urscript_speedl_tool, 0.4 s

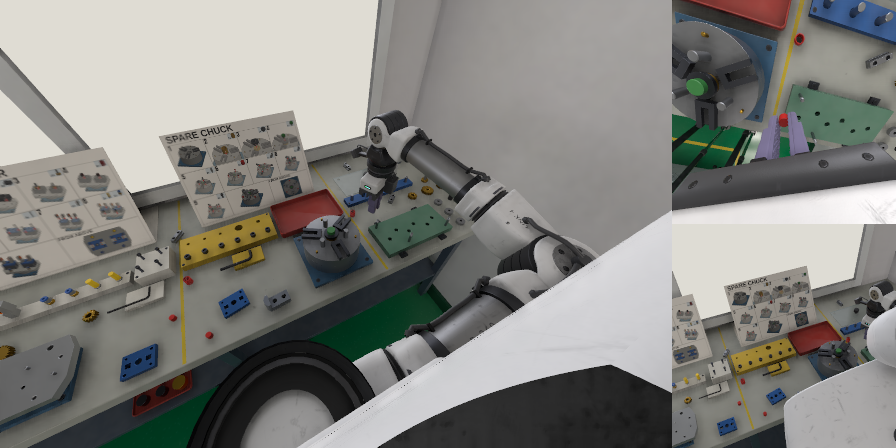R 108 445 459, 0 100 0, 60 0 80, 13. Base. Head -26 49. Camera 1442, 0 75 66, 100 0 0

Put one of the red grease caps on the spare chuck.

speedl(in_tool([0.012, -0.142, 0.006, -0.01, 0.00, -0.52]), a=5)
rq_move(254)
set_base([0.000, 0.000, 0.000])
set_head([0.00, 0.00])
